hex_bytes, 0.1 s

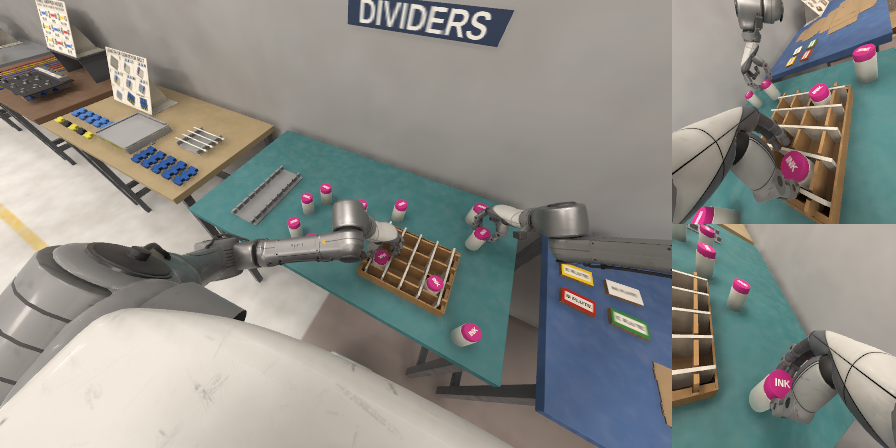R 498 629 426, 0 100 0, -25 0 97, 38, tips 14 23 134, 26 78 135, 7 78 135, -11 44 68. L 145 623 344, 4 100 1, -96 4 -26, 55, tips 13 -16 134, 26 -86 135, 7 -88 135, -11 -46 64. Base. Camera 734, 0 81 59, 100 0 0

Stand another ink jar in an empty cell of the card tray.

8637E873B800800800C658048157FA7FB7F17FE8017F27FD8008007F479583A7928017FF7E4760800800800800800800800800800807806814800800800
